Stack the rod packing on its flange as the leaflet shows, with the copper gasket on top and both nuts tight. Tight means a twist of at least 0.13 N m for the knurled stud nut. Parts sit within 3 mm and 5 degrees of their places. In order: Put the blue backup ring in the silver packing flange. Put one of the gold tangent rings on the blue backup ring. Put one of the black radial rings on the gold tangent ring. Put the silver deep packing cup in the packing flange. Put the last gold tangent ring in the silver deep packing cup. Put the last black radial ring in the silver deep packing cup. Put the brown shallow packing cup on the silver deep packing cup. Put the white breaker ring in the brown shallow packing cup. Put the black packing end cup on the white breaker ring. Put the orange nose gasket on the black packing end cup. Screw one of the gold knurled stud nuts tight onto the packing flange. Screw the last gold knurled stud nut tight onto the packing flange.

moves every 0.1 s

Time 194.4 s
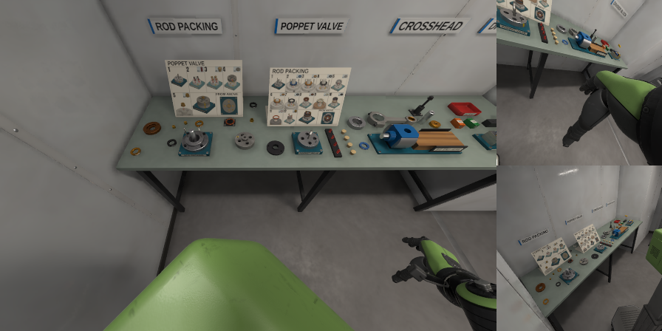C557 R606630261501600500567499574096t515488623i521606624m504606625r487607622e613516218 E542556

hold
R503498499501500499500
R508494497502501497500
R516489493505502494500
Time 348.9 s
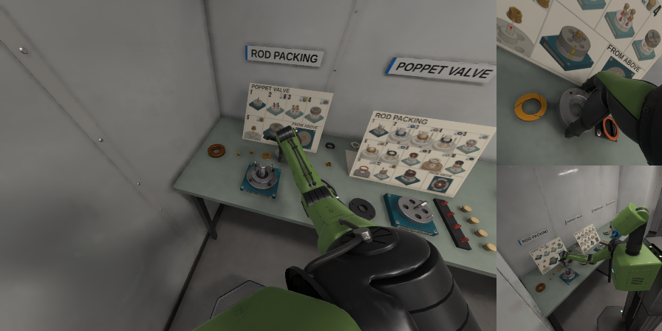C549 R546654405501600500547499589090t515500626i521605624m504606625r487602623e555614310 E474549

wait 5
R499499499
R499501499
R499503499
R499505499
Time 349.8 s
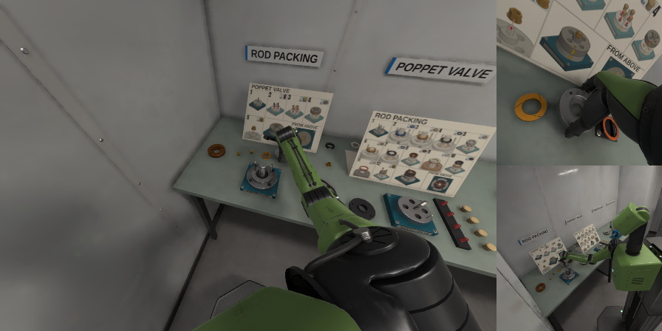C549 R546654405501600501546499589090t515500626i521605624m504606625r487602623e555614311 E474549

R499506499
R499508499499499500500
R499509499
R499511499
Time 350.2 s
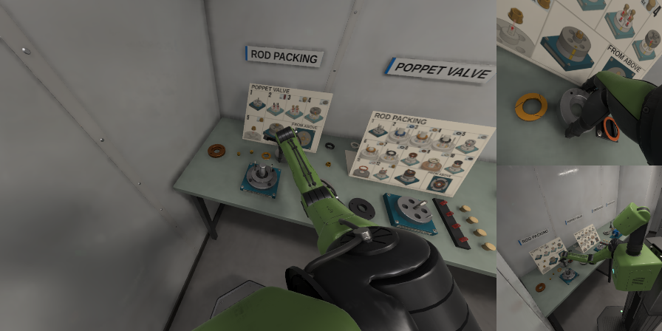C549 R546654406501600501546499589090t515500626i520605624m504606625r487602623e555614311 E474549

hold
hold
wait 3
Rt500517502i500490503m501495501
hold
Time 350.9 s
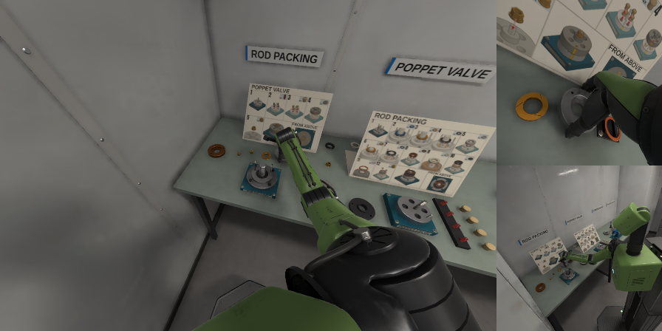C549 R546655406501600501546498589091t515500626i521606624m504606625r487602623e555615311 E474549

hold
R500505499t500512501i500492502m501497500r500501500
R500503500499499500500t500508501i500494502m501498500
R500502500t500504501i500496502m501499500
Rt500502500r500502499
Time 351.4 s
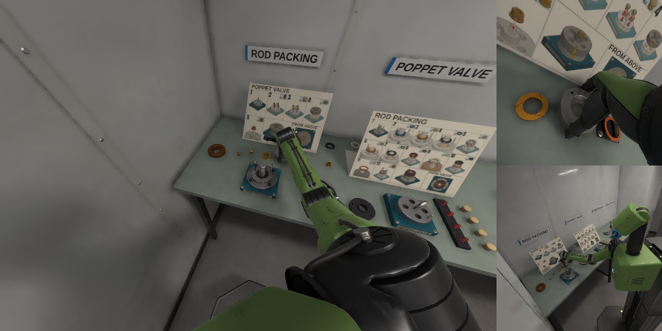C549 R546654406501600501545498589093t515498626i521607624m504606625r487603623e555615311 E474549

Rt500502500i500497501
R499503499499500500500t500501500
Ri500498501
Rt500500501
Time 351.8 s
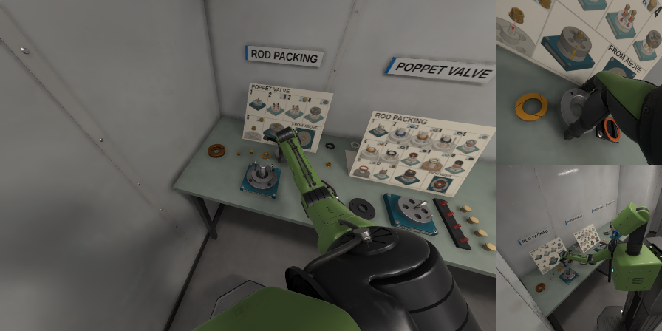C549 R546654406501600501545498589095t515497625i521607624m505606625r487605622e555614311 E474549

Rm499500500
hold
Rt500506501i500496501r500499500
Rt500518503i500491503m500497501r500498501
Rt501531502i500484504m500492501r500496501
